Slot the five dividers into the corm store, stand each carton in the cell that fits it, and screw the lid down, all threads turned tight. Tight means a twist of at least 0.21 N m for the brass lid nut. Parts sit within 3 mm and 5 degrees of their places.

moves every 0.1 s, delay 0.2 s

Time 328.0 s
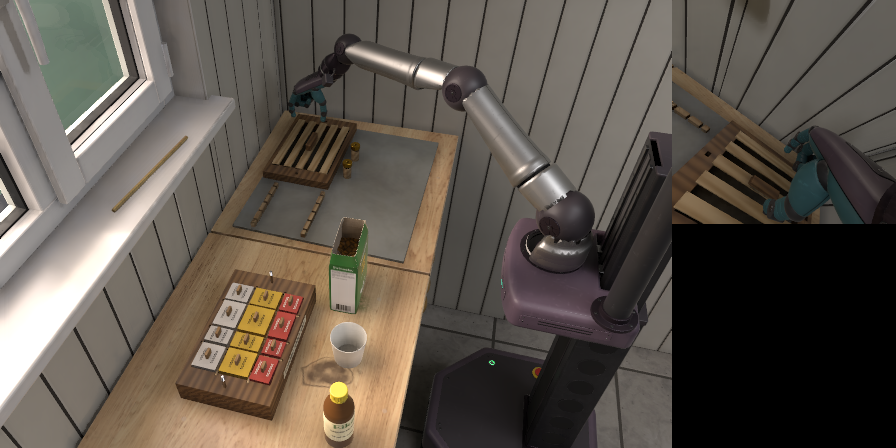C544 R480727598500600500404500528048t515503624i515590625m506544575r490540566l479539560e571668532

hold
R501503498500500500500
hold
hold
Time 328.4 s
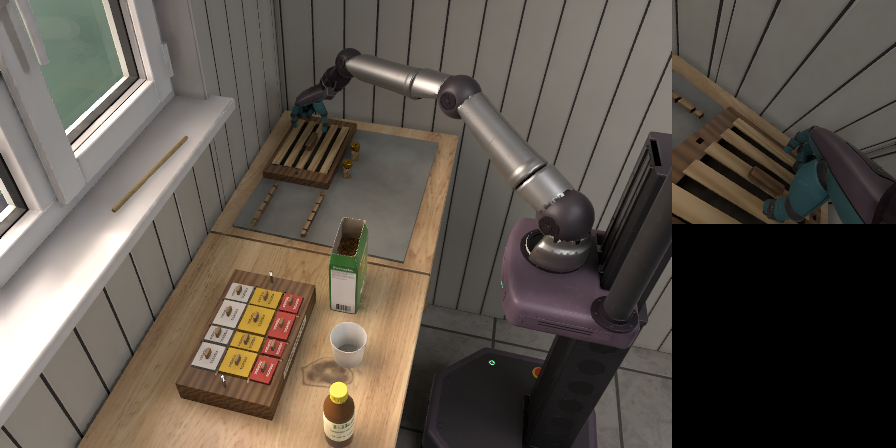C544 R480737601500600500404500528049t515503624i515590625m506544575r490540566l479539560e570674535

hold
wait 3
R501499497
hold
hold
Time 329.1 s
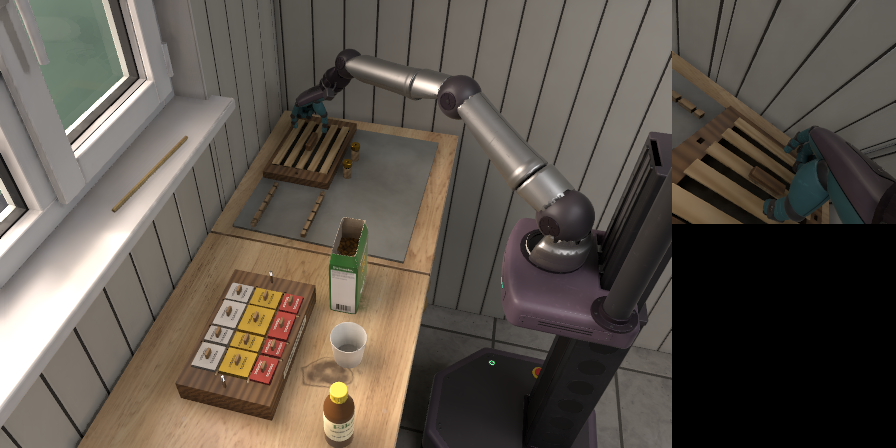C544 R480737601500600500404500528049t515503624i515590625m506544575r490540566l479539560e570674535

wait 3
Rt500497500i501504500m500500506r500499502
Rt500492500i503508500m499506525r500499519l501497507
Rt500488499i505510500m498531544r498514543l500503530
Rt500488499i505509500m498554543r495552553l496530547
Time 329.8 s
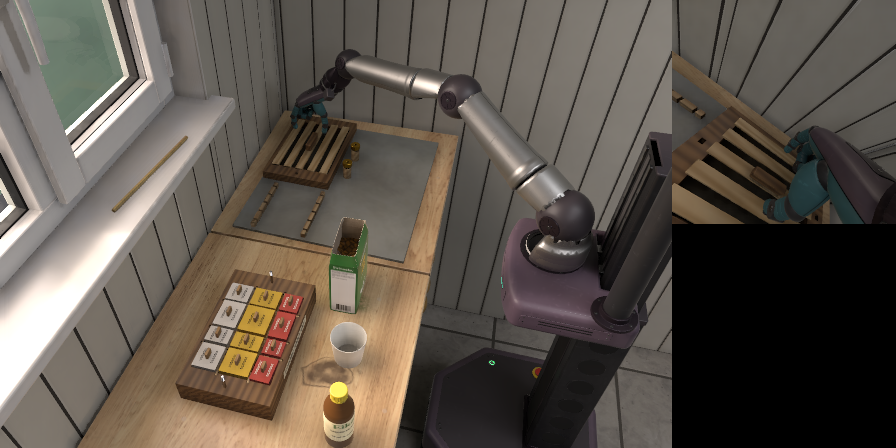C544 R480737601500600500404500528049t515503624i515591625m506544576r490540566l479539560e570673535

Rt500492499i502505500m499551525r497565536l492562536
Ri502504499m499535506r500547513l491559514
Rm500516499r502520499l497535496
Rr501509498l500514494
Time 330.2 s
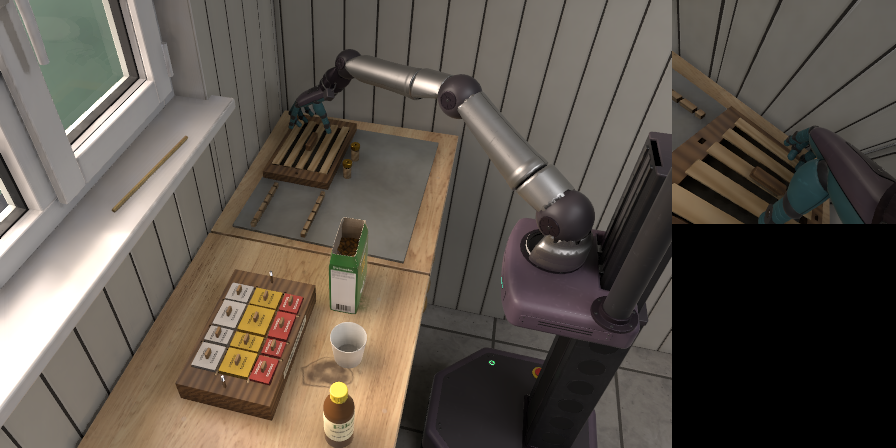C544 R480737601500600500404500528093t515489623i520603625m504591626r486582623l475566608e570673535

R501500499t500507501i500496500m500495500r500498499l501500500
R501503500t500510501i500497500m500494500r500497499l501500500
R502507501500501500500t500515501i500491500m500487501r500489500l500493504
R503510502t500513500m500487500r500488500l500493503
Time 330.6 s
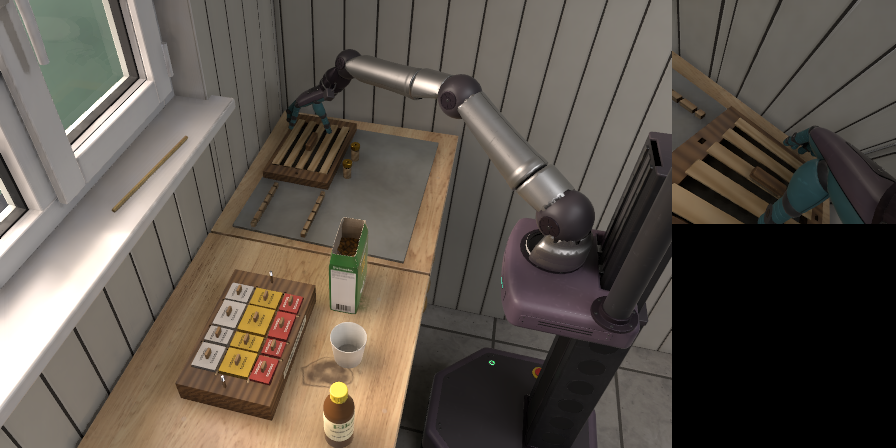C544 R480737601500600500404500528096t515490624i521601626m504605625r488603622l472602603e570673535

R503511502t500512500i500496498m500488500r500488500l500493503
R503511502500501500500t500513500i500494499m500488500r500488500l501493503
R503511501t500513500i500490500m500488500r500488500l500483502
R502513501t500512500i500488500m500488500r500488500
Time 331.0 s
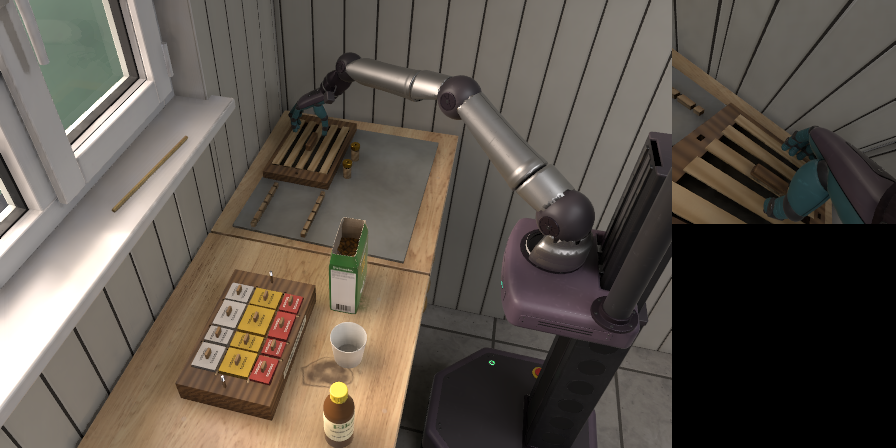C544 R481740601500600500404500529069t515506624i521592626m504589625r488589622l472594607e570674535

R502515500t500508500i500489500m500489500r500490500l500489500
R501517499t500502500i500489500m500495500r500495500
R501516499t500502500i500495500m500496500r500497500l500496500
R500511499t500498500m500499500l500497500
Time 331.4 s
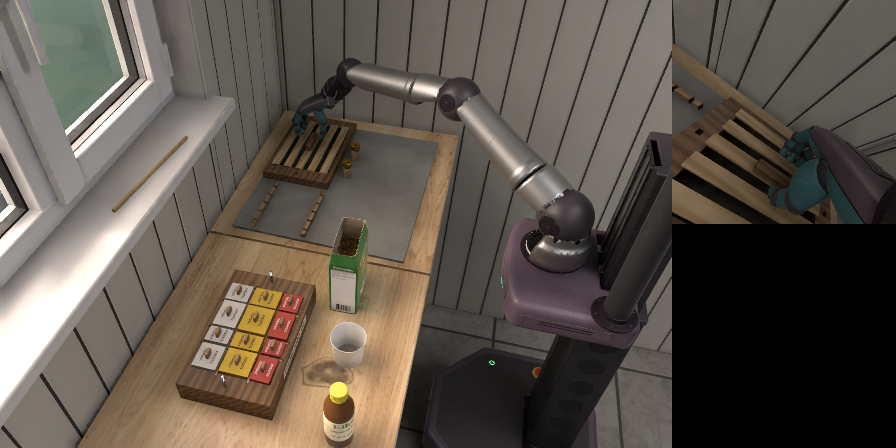C544 R481745602500600500404500529042t515520624i521579626m504575625r488575622l472577609e570676536

Rt501507499i500497499m500497499
Rt500502500i500498500m500499500
Rt501508498i500495499m500498499r500495500l500495500
Rt500503500i500496500m500496500
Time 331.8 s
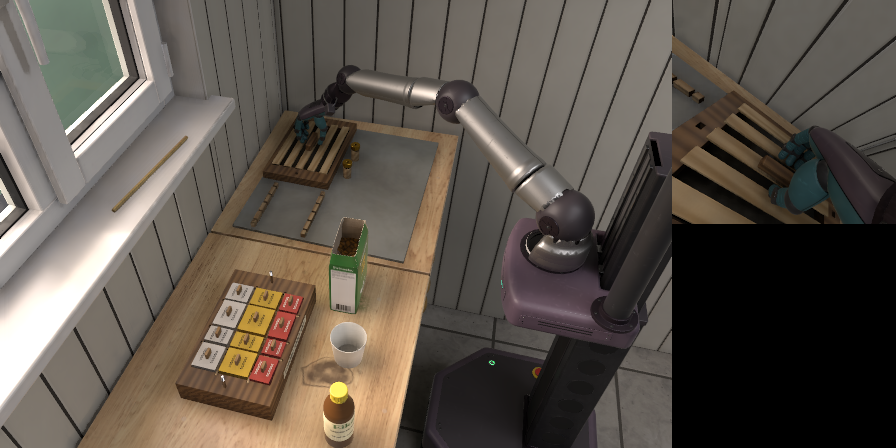C544 R481750602500600499404500529036t515521624i521573625m504571625r488572622l472574609e570678537

Ri500495500r500495500l500495500
Rt499501501m500496501r500495500l500495500
Rt499502500i500496500m500496500r500495500l500494500
Rt500503500i500496500m500496500r500495500l501494500
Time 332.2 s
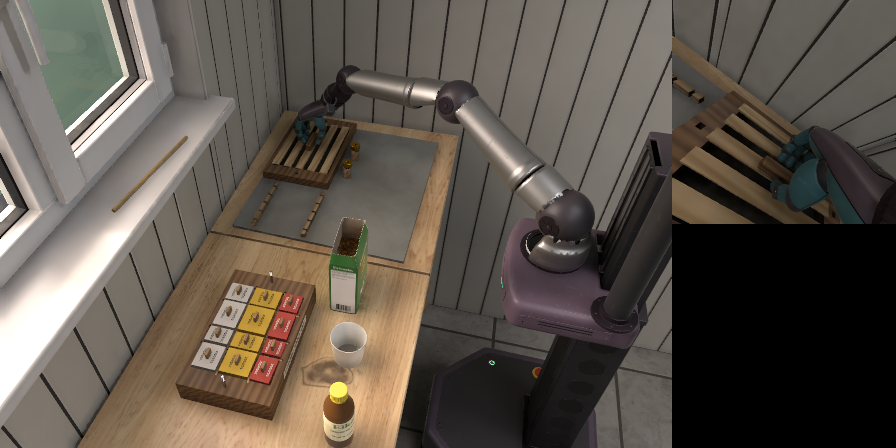C544 R481749602500600500404500529025t516527624i521568625m504567625r488567622l472569610e570678537

Rt500504500i500496500m500495500r500495500l501494500
Ri500496500m500496500r500495500l500494500
Rt500503500i500495500m500495500r500495500l500494500
Rt500499500i500495500m500495500r500499500l500494500
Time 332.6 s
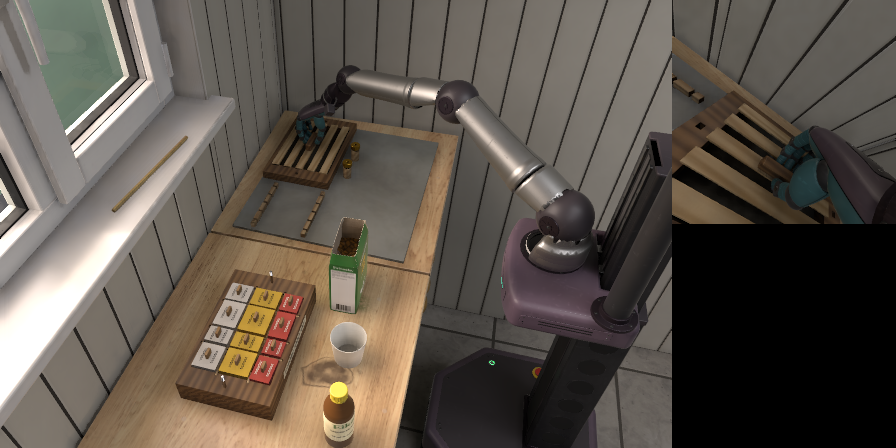C544 R481749602500600500404500529019t515529624i521564625m504563625r488562622l472563610e570678537

R501498499i500495500m500499500l500495500
R502497499t500505499i500498499m500499499r500498499l500500499
R502494499t501516495i500495497m500497498r500497499
R502489499t502525491i499490495m500494497r500496499l500502500
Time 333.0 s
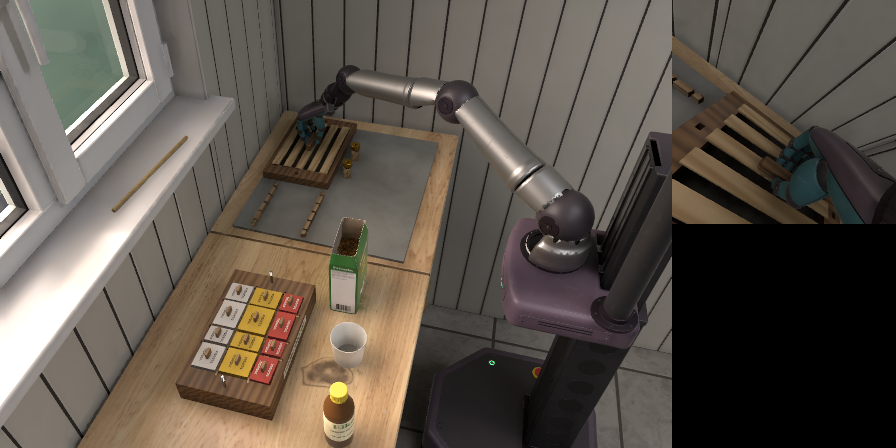C544 R481749602500600500404500529014t515530624i521559626m504559626r488559622l472555610e570678537

R502482499t503525490i499488495m500493497
R502472499t503524491r501495498
R502467499i500487496m501493497
R501469499t501522492i500486495
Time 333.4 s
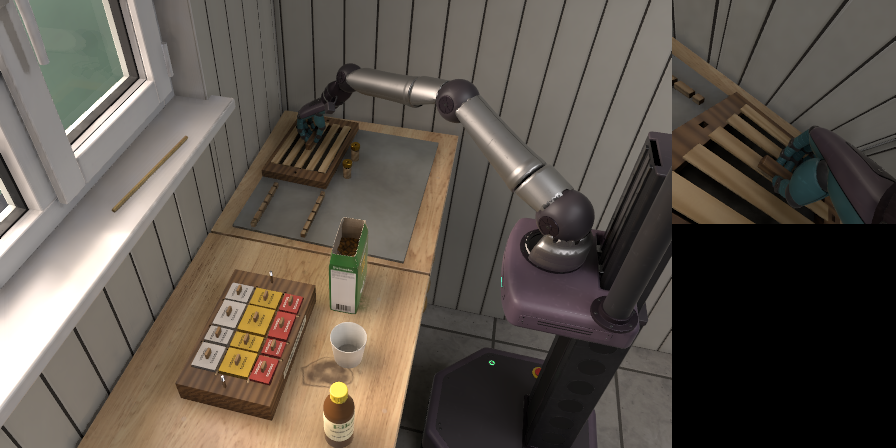C544 R481748602500600499404501529011t515534624i521560625m504559625r487558622l472556609e570677536

R500475499i499485494r500498499
hold
hold
Rt499522491i500485495
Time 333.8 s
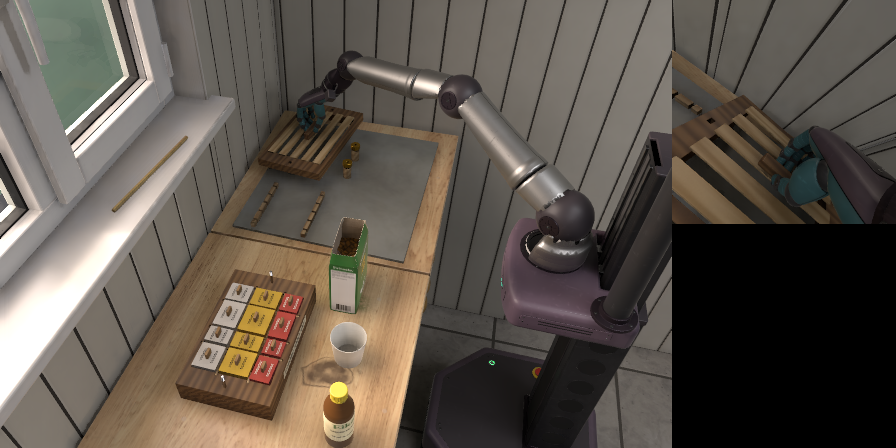C544 R481738602500600500404500529010t517534624i521560625m504559625r488557621l472556609e571674535

R501497498
hold
hold
hold
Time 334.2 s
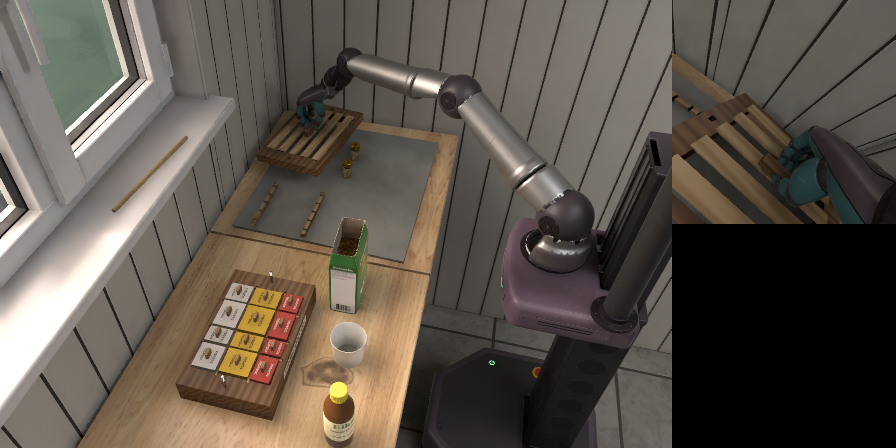C544 R481737602500600500404500529010t517534624i520560625m504558625r488556621l472556609e570674535

R500491493
R498483486
R495470474
R492461462
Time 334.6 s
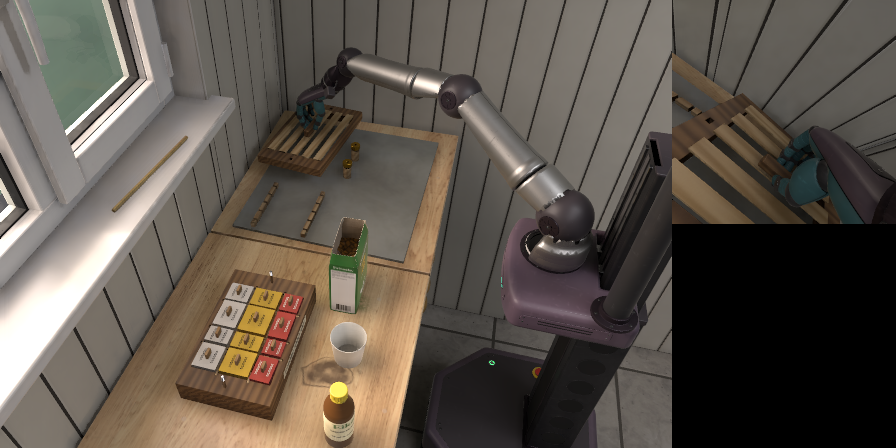C544 R481737602500600499404500529010t516534624i521560626m504559625r488557621l472556609e571673535

R489459446
R487464433500499500500
R485474423500498500500
R484484419500497501500t498522491r500499500
